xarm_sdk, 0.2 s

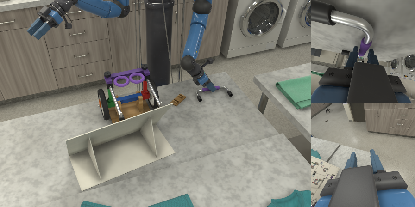R 412 -581 415, 61 -67 -42, -74 -67 0, 40. L 364 236 21, -4 65 -76, -99 -13 -6, 31. Base. Camera 1582 -189 1062, -73 7 -68, 10 100 0
right.set_servo_cartesian([411.9, -580.6, 414.8, 179.9, -64.9, -47.9])
right.set_gripper_position(362)
left.set_servo_cartesian([364.3, 235.5, 20.8, -175.1, 40.0, -79.3])
left.set_gripper_position(276)
base.move(0.0, 0.0, 0.0)

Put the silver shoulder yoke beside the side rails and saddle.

right.set_servo_cartesian([411.8, -580.5, 415.0, 179.9, -64.9, -47.9])
left.set_servo_cartesian([364.5, 235.4, 19.7, -175.2, 39.9, -79.3])
